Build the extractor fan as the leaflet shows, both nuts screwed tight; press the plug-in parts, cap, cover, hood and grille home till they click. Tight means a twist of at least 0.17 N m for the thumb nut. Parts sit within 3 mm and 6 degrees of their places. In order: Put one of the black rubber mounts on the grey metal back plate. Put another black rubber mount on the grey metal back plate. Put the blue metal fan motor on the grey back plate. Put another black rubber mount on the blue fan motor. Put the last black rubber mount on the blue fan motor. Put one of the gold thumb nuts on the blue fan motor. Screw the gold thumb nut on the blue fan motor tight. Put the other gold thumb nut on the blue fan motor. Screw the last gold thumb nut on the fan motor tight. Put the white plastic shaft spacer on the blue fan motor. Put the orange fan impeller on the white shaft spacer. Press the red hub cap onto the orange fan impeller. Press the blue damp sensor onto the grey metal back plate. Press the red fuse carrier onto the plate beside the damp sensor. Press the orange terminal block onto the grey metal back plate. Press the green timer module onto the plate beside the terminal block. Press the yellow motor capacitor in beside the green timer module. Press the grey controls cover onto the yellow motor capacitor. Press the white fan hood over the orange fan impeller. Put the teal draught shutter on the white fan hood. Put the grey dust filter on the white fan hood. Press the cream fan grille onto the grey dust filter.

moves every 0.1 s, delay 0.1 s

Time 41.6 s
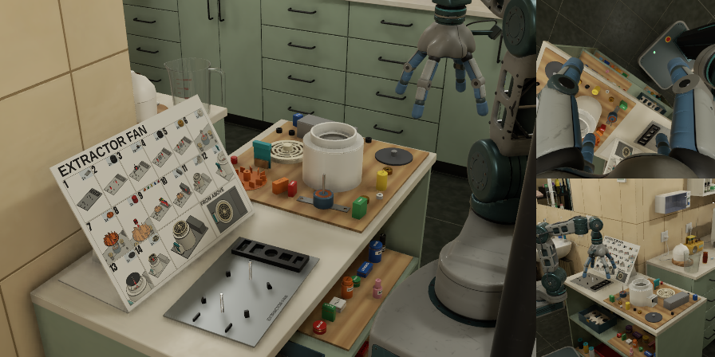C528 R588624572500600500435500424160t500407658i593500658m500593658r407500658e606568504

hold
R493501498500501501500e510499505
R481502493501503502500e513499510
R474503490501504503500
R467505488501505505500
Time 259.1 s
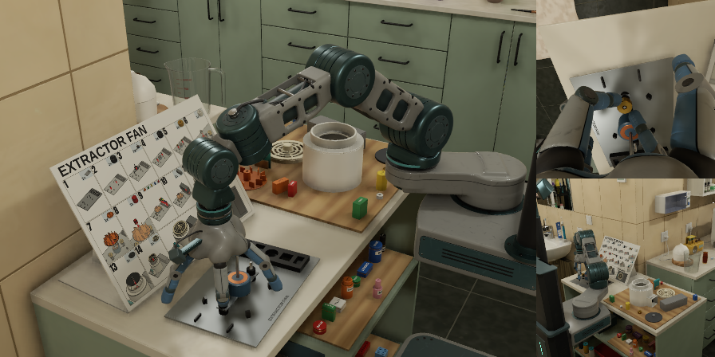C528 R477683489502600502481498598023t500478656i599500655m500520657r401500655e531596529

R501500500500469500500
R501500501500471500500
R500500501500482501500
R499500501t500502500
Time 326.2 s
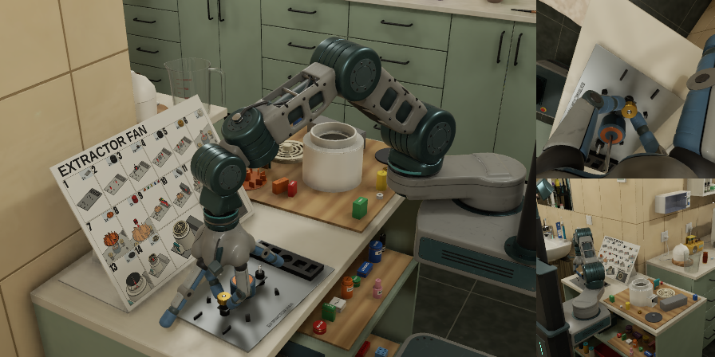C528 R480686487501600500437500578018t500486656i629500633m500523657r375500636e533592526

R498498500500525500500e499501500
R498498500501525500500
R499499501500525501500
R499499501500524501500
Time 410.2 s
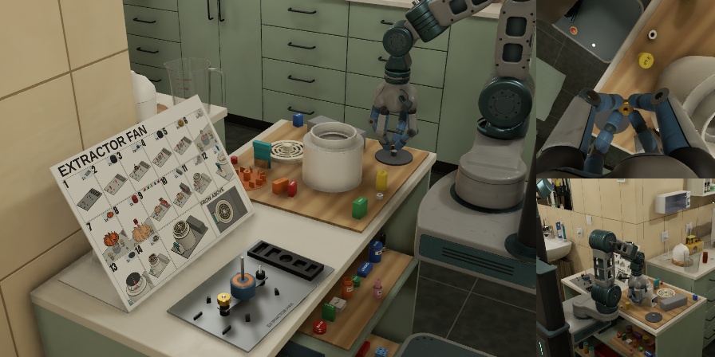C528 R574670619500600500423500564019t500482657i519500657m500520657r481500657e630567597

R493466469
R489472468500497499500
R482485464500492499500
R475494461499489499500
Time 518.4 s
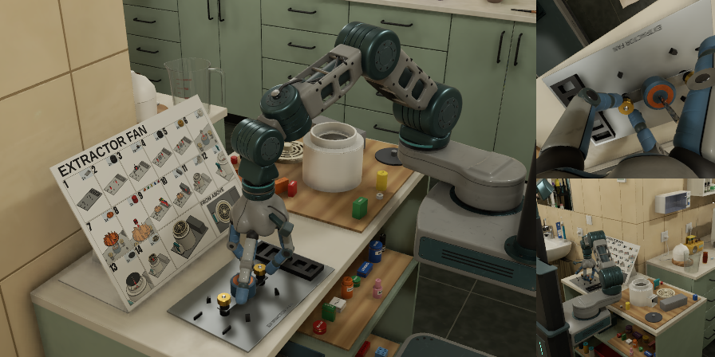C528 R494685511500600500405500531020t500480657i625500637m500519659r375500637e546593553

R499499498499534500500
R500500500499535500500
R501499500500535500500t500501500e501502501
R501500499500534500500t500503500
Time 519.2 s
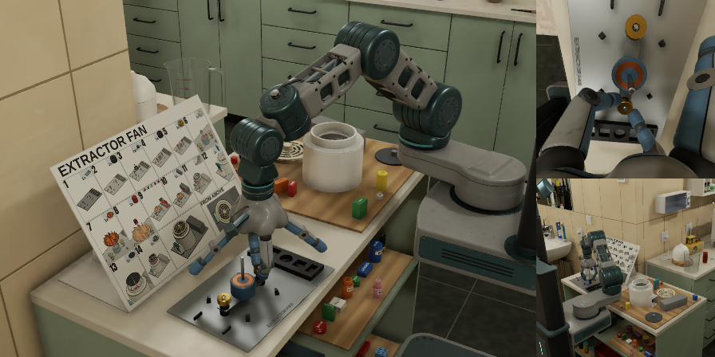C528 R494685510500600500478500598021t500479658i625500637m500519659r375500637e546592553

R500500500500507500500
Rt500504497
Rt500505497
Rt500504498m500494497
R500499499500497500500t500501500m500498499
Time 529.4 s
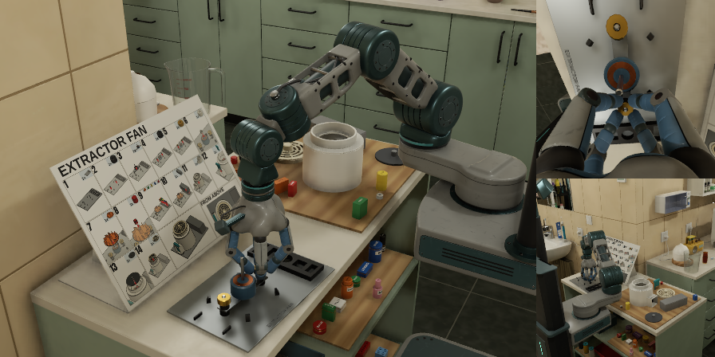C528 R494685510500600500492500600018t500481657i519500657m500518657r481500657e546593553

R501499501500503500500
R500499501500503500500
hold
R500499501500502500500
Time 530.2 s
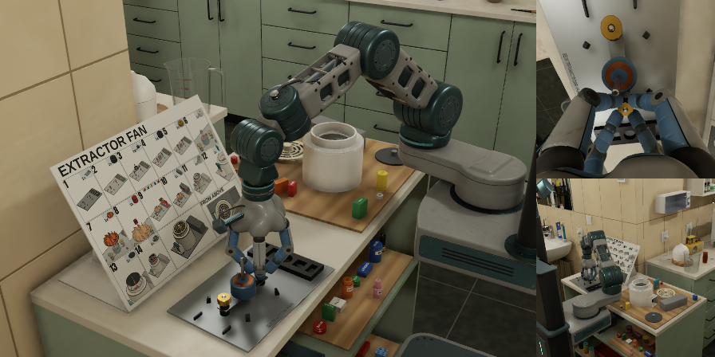C528 R494685510500600500498500600018t500481657i519500657m500518657r481500657e546593553

R500499501500502500500
R500499501500503500500
hold
hold
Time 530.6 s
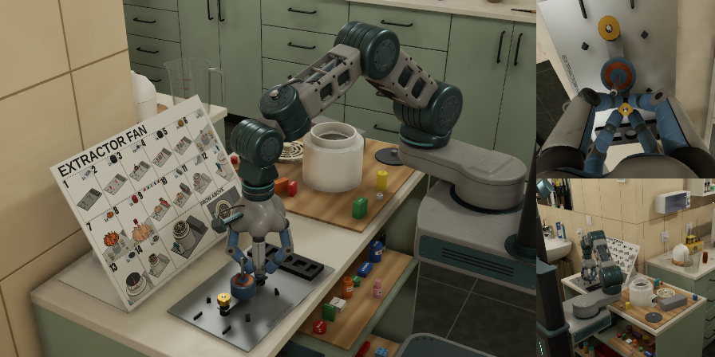C528 R494685510500600500501500600018t500481657i519500657m500518657r481500657e546592553

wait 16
Rt500518491i471499482r528499483
hold
hold
hold
hold
hold
hold
hold
hold
hold
hold
hold
Rt500509496i485500492m500484492r515500493
Rt500499500i501500500m500499500r501500500
Rt500498500i502500500m500502500r498500500
Rt500496500i504500500m500504500r496500500
Rr497500499
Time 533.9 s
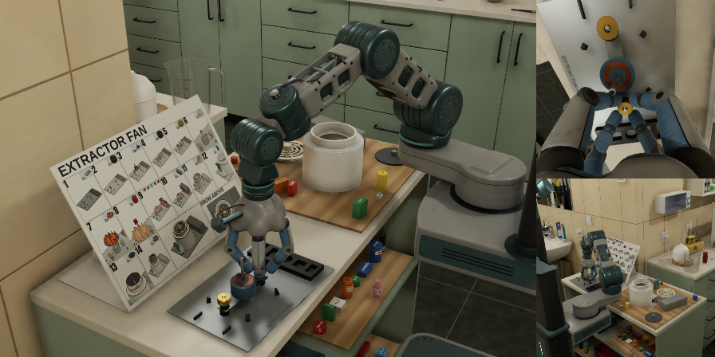C528 R494685510500600500502500600023t500478658i521500658m500520658r479500658e546592553

hold
hold
R501500499i501500500m500502500r499500500
hold
hold
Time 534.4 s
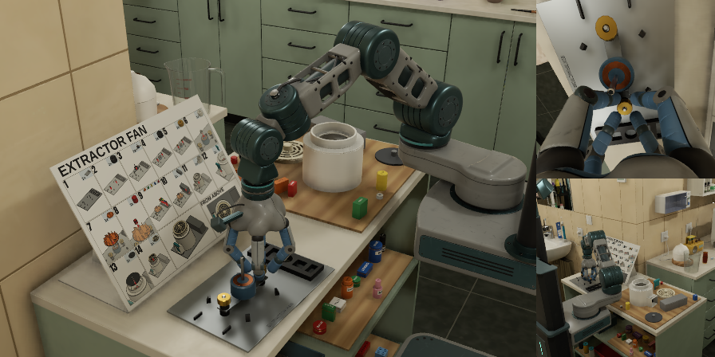C528 R494685511500600500502500600028t500476657i524500657m500523658r477500657e546592553

Rt500499500
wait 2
R500498500500494500500
R500496501500489500500
R500493501500490500500
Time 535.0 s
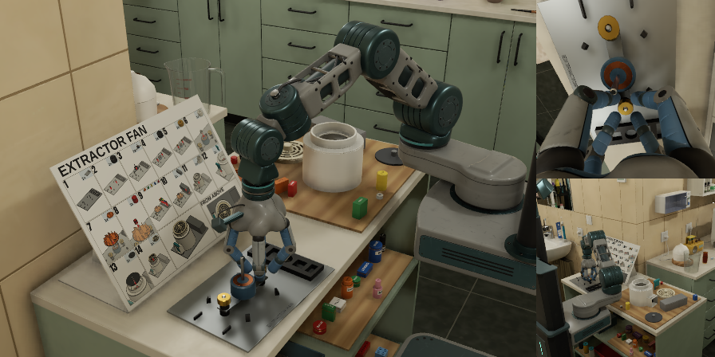C528 R494685510500600500499500600030t500475657i524500657m500524658r476500657e546592553

R500490500500493500500
R500489500500495500500
R500489500500496500500
R500484500500497500500
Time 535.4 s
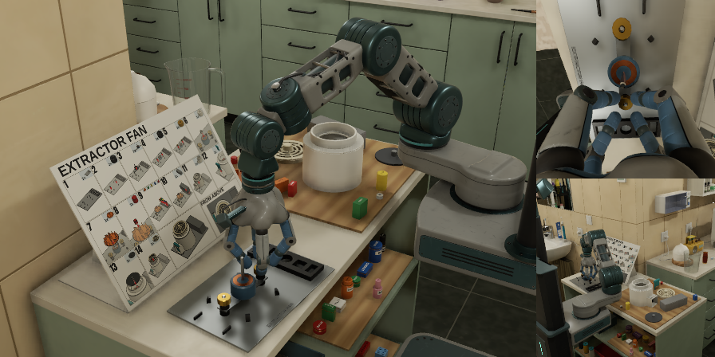C528 R494681510500600500487500599030t500475657i524500657m500524658r476500657e547591554

R500477500500497500500
R499473500500497500500
R499475500
R500485499501499499500
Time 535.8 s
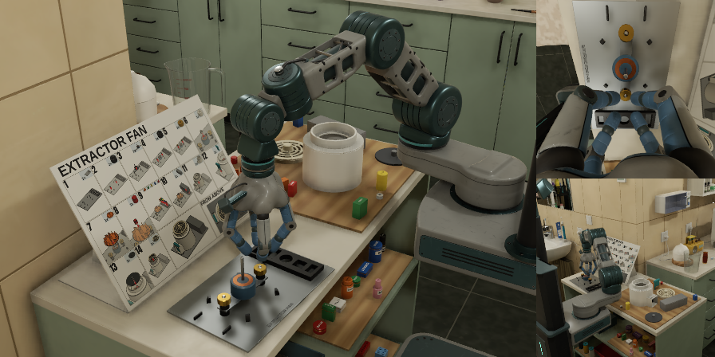C528 R494672510500600499482500598030t500475657i524500657m500524658r476500657e548588555

hold
R500500500500500500500
hold
hold
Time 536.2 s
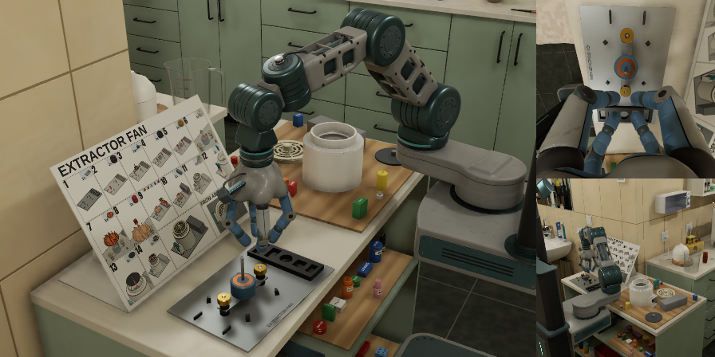C528 R494668510500600500481500598030t500475657i524500657m500524658r476500657e548587555

R510495512500497500500
R520491524500495500500
R526487530500494500500
R526489530500494500500
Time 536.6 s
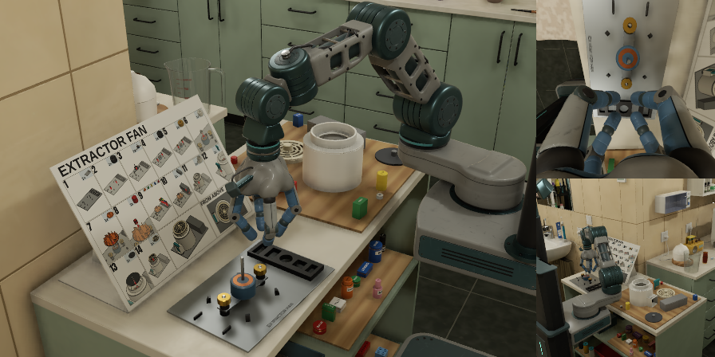C528 R498666515500600500478500597030t500475657i524500657m500524658r476500657e553584560

R528495533500495499500e529489527
R531500537500496499500
R533502538501497499500
R534501536501497500500
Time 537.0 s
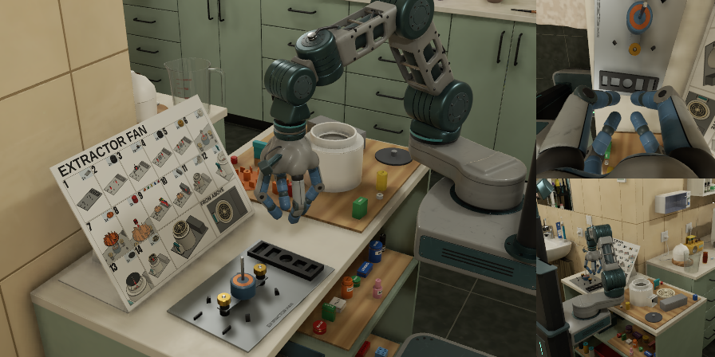C528 R511664530500600500470500595030t500475657i524500657m500524658r476500657e566578572

R534501537500497500500
R533502538500497499500
R532502537500497499500
R532502536500497499500
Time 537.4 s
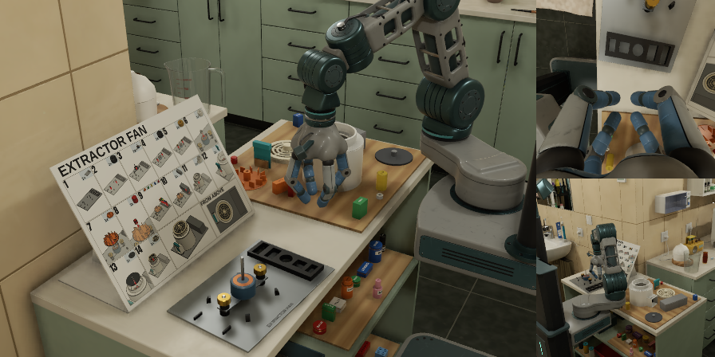C528 R525665546499600500466500594030t500475657i524500657m500524658r476500657e581572583

R533502537501497499500
R533502537501496499500
R533502537500496499500
R533502538500497499500
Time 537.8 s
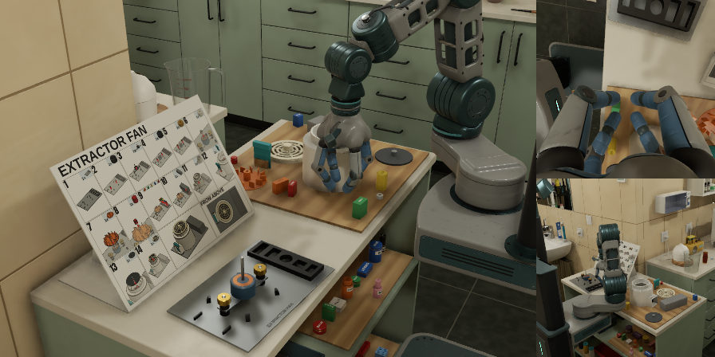C528 R539666561499600500461500592030t500475657i524500657m500524658r476500657e597569593

R533502538500497499500
R532502535501497499500
R525505528501498500500
R518508521500498500500
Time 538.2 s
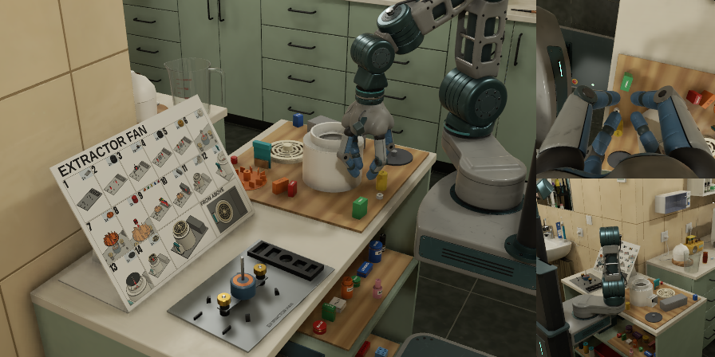C528 R554667577500600500456500590030t500475657i524500657m500524658r476500657e614568599

R515510518
R515510518501499499500
R515510518501499499500e511499495
R514509517500498500500
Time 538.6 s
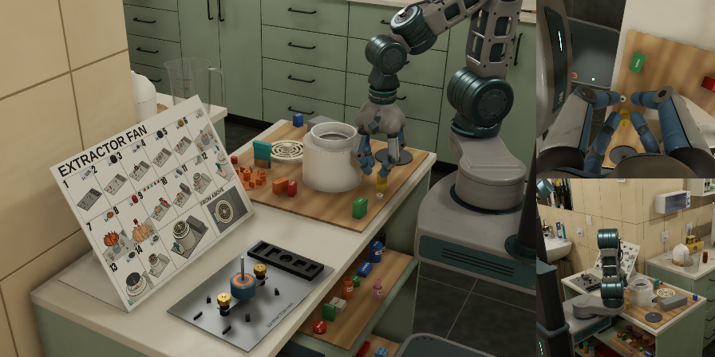C528 R561671586500600500454500589030t500475657i524500657m500524658r476500657e621568600

R510505510500499500500
hold
R499500500
hold
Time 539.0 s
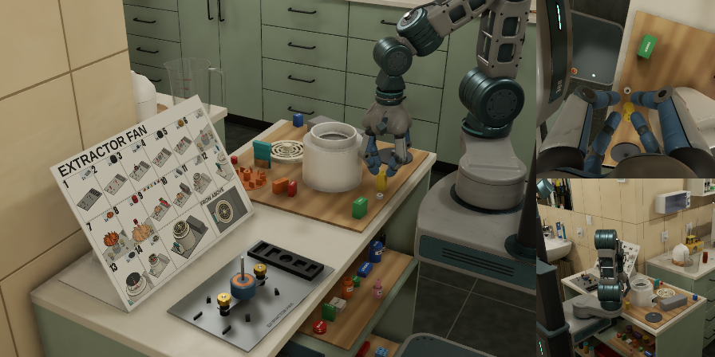C528 R565673591500600500453500588030t500475657i524500657m500524658r476500657e624568599

hold
hold
hold
R500508500
R499515500e490501494
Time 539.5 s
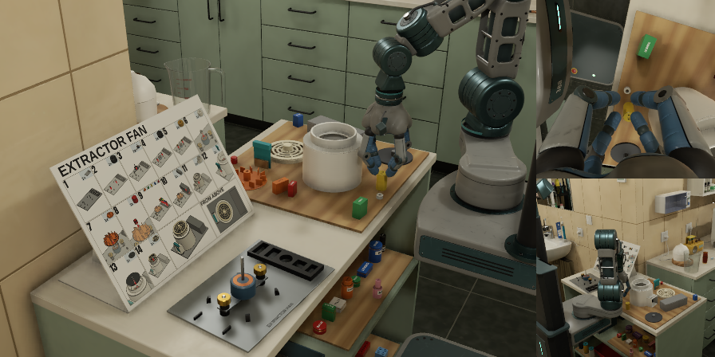C528 R565673591500600500453500588030t500475657i524500657m500524658r476500657e624568599

R499518501
R500518500
R499518500
R499518500e488503495
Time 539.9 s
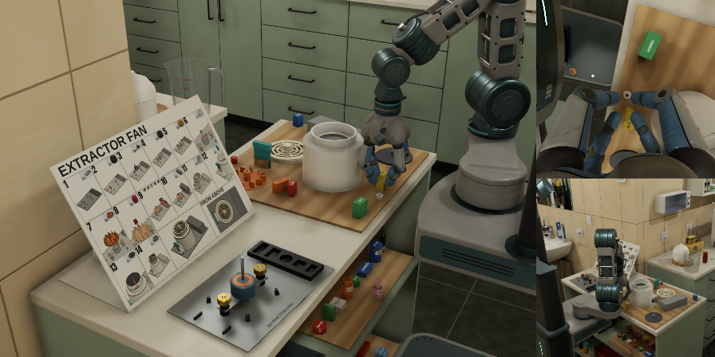C528 R565680591500600500453500588030t500475657i524500657m500524658r476500657e619568597

R500514500
R501511500
R500509501
R500508501
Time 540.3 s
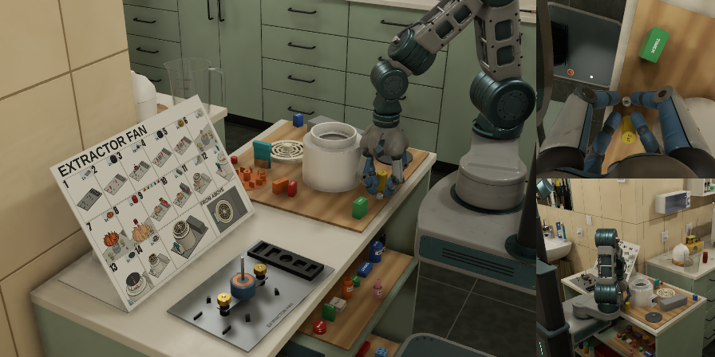C528 R564687591500600500453500588030t500475657i524500657m500524658r476500657e614569596

hold
hold
R500500500
hold
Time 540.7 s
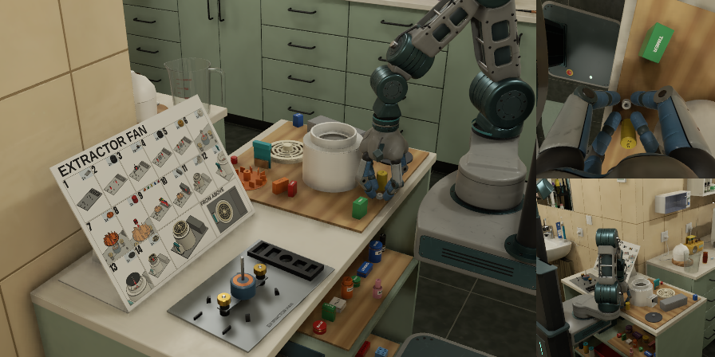C528 R564689591500600500453500588030t500475657i524500657m500524658r476500657e612570596

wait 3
R500501500
R500502500
R500502500
R500502500
